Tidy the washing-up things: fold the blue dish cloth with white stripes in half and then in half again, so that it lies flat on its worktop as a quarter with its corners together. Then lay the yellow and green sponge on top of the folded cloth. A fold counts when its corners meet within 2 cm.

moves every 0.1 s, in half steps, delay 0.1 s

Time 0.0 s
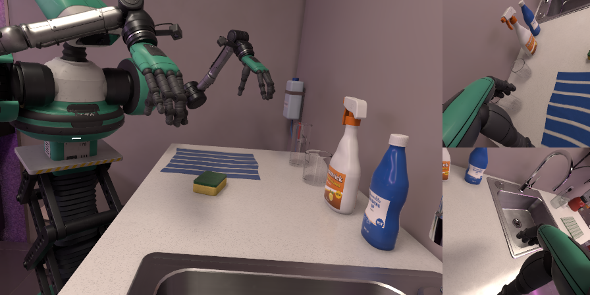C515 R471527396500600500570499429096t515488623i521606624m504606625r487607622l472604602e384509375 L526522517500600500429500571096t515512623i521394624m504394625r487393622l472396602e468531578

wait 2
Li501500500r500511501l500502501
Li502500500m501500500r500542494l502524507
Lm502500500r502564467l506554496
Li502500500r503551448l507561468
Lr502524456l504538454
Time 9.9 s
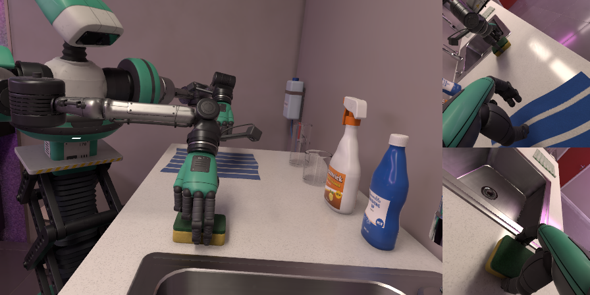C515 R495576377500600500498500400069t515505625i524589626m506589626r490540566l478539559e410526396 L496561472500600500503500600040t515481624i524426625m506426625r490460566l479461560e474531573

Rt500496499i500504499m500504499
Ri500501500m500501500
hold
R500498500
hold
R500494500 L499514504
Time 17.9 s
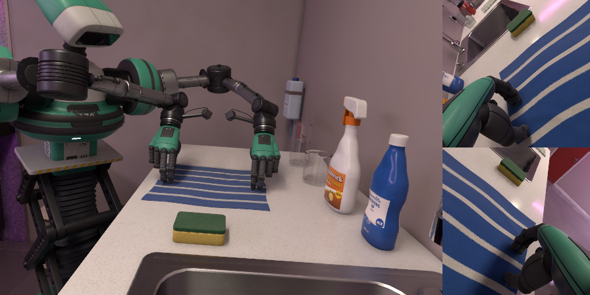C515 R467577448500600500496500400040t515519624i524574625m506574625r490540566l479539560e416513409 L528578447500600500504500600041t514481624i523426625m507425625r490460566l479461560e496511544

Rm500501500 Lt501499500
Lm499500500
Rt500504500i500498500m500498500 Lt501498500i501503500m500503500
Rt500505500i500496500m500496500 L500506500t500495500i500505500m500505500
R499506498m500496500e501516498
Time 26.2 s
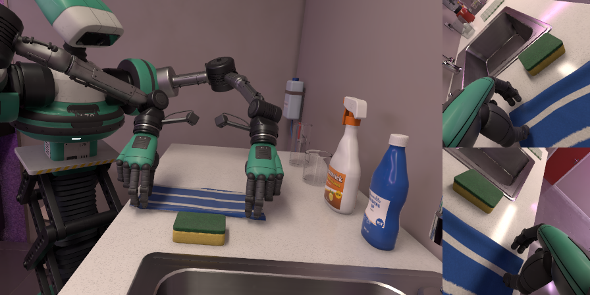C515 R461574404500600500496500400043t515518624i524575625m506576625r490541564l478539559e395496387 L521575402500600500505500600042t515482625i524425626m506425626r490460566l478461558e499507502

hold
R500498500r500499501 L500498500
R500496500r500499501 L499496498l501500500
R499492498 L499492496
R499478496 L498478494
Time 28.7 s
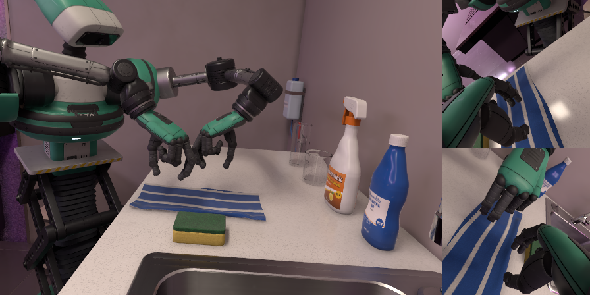C515 R474559405500600500599500489042t515519624i524575625m506576625r490540566l478539559e373499373 L498560427500600500600500502041t515482624i524425625m506425625r490460566l479461559e499507502

R502500501500492500500
L499500502501502502500
hold
hold
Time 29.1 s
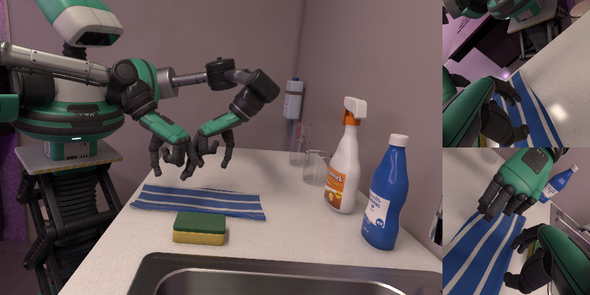C515 R475560405500600500600500495042t515519624i524575625m506576625r490540566l478539559e373501372 L497560428500600500600500495041t515482624i524425625m506425625r490460566l479461559e499507501

R522514496 L487516499
R544530495 L474532496
R561544494500498500500 L468544498
R564546493 L470544497
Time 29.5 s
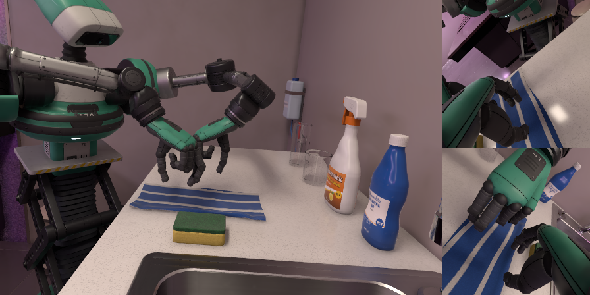C515 R482565404499600500600501496042t515519624i524575625m506576625r490540566l478539559e380504374 L493565428500600500600500495041t515482624i524425625m506425625r490460566l479461559e499508502

R552550494 L475548498
R532550498 L481550497500498500500e500508494
R514542498 L489542499e498500494
R504530499 L496528499e498498494
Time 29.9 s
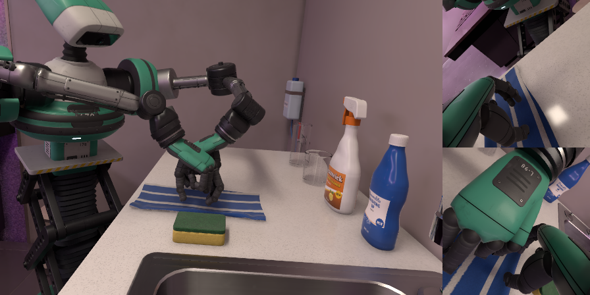C515 R490574403499600500600501496042t515519624i524575625m506576625r490540566l478539559e387510377 L489575427500600501600500496041t515482624i524425625m506425625r490460566l479461559e499510501

R500520500 L498520501e499498496
R500516500 L500516500
R500510500 L500508500
hold
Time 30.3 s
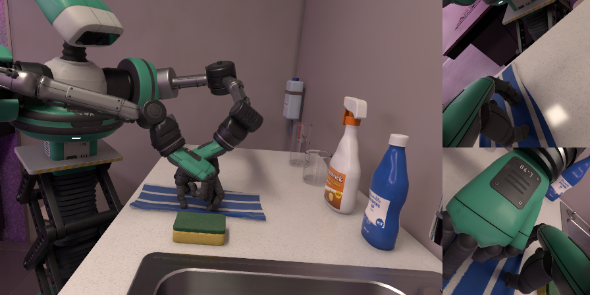C515 R490577403500600500600500496042t515518624i524575625m506575625r490540566l478539559e387511377 L489578428500600500600500496041t515482624i524425625m506425625r490460566l479461559e499510500

L502508499
hold
Rt501503500i500498500m500498500 Lt500497500i500502500m500502500
Rt501505500i500496500m500496500 Lt500495500i500504500m500504500
hold
R500508500t500505500i500496500m500496500 Lt500495500i500504500m500504500
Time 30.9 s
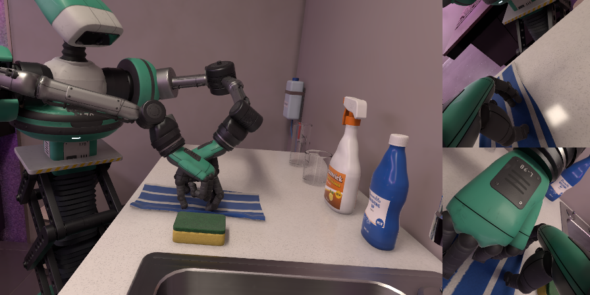C515 R490577403500600500600500496037t515521624i524572625m506572625r490540566l478539559e387511377 L489578427500600500600500496036t515479624i524428625m506428625r490460566l479461559e499510500

Rt500505500i500496500m500496500 Lt500496500i500504500m500504500
Ri500496500m500496500 Lt500496500i500504500m500504500
Rt501505500i500496501m500496501 Lt500496500i500504500m500504500
Rt501505500i500496501m500496501 Lt500495500i500504500m500504500
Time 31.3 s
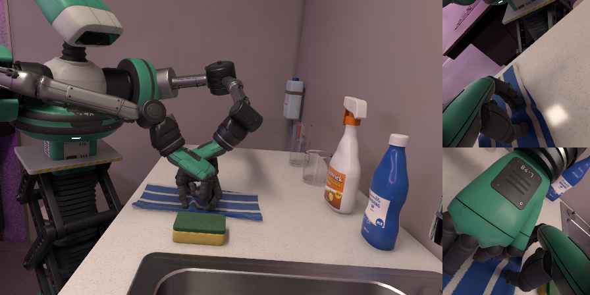C515 R490577403500600500600500496030t514523625i524568625m506568625r490540566l478539559e387511377 L489578427500600500600500496030t515477624i524432625m506432625r490460566l479461559e499510500

Rt501505500i500495500m500496500 Lt500495500i500504500m500504500
Rt500505500i500493500m500495500 Lt500495500i500504500m500504500
Rt500505500i500493500m500495500 Lt500495500i500504501m500504501
Rt500505500i500494500m500495500 Lt500495500m500504501
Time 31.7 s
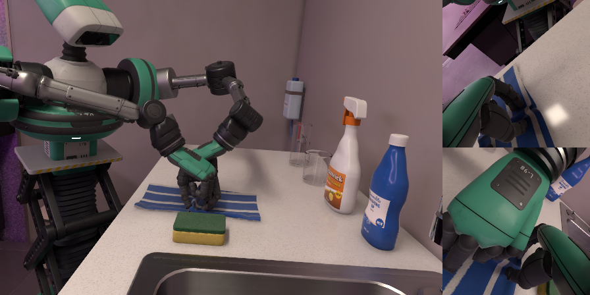C515 R490577403501600500600499496020t515528625i524562626m506563625r490540566l478539559e387511377 L489578427500600500600500496021t514473625i524437625m506437625r490460566l479461559e499510500

Rt500506500i500493500m500495500 Lt501495500i500504500m500505500
Rt500506500i500493500m500495500 Lt500495500i500506500m500506500
Rt500506500i500493500m500495500 Lt500495500i500506500m500506500
Rt500506500i500492499m500495500 Lt500495500i500505500m500505500
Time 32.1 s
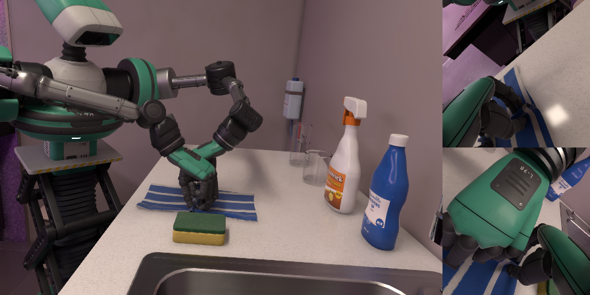C515 R490577403501600500600499496006t515535625i524554626m506556626r490540566l478539559e387511377 L489578427500600500600500496008t515467625i523444625m506444625r490460566l479461559e499510500

Rt500507499i500493498m500495500 Lt500494500i500505500m500505500
Rt500507499m500494500 Lt501494500i500505500m500505500
Rt500502499m500494500 Lt501493500i500505500m500506500
Rm500496499 Lt501497499i500506498m500506499
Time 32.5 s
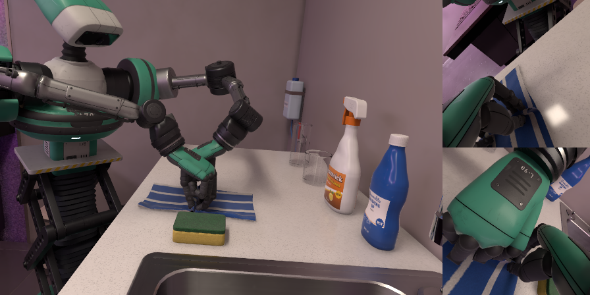C515 R490577403500600500600500496000t515536626i525550626m507552626r490540566l478539559e387511377 L489577427500600500600500496001t514464626i524448626m507448626r490460566l479461559e499510500

Rt501519494i496492497m499493496r500500499l500500499 Lt501487496i499506498m499506497
Rt503533486i494486494m498487492r500500497l501500497 Lt503471489i496512495m498512493r500500498l500500498
Rt505543477i493480490m498482488 Lt506458480i494517492m498518489r500500497
Rr500500497l501501497 Lt507455476i494519490m499519488l501500497
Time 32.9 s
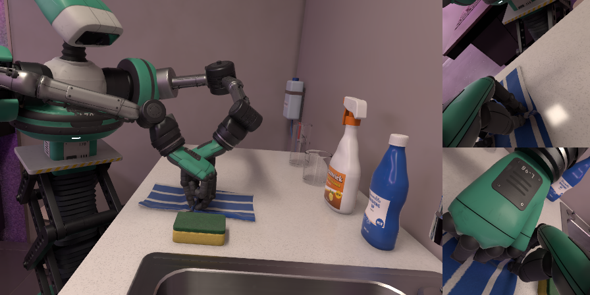C515 R490577404500600500600500496000t515538625i519551626m508551626r490540563l479539557e387511377 L489577427500600500600500496000t514464626i523451625m504450625r490460564l479461558e499510500

Ri498478489r500500497l501501497 Lr500500497
Lr500500497l501499498
R499506498t505540478i494480490r500500497l500500498 L501506502l500500498
R499488498r500500497l500500498 L501488502r500500497l500500498
